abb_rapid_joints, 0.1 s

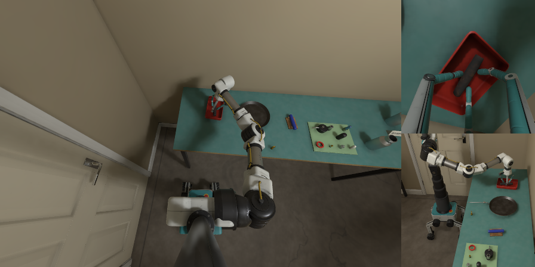R joints 67 15 -60 57 66 -90 -54, 731 -107 877, 0 17 -99, 3 98 17, 45, tips 0 -20 201, 28 18 200, -28 18 200. Torso joints 402. Base. Camera 52 -5 1904, 41 1 -91, 1 -100 0
MoveAbsJ [67.5,15.3,-59.7,57.2,66.0,-90.2,-53.9], vmax, fine, tool0;
g_MoveTo 44.9;
Set_thumb [0.0,-20.4,200.5];
Set_index [27.8,18.0,199.5];
Set_middle [-27.6,18.1,199.9];
Set_torso [401.9];
Set_base [0.0,0.0,0.0];

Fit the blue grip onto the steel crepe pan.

MoveAbsJ [69.7,16.9,-58.1,60.3,67.2,-94.2,-52.6], vmax, fine, tool0;
g_MoveTo 53.6;
Set_thumb [0.0,-28.9,200.0];
Set_index [30.3,18.7,199.5];
Set_middle [-30.1,18.8,199.9];
Set_base [0.1,0.0,0.0];
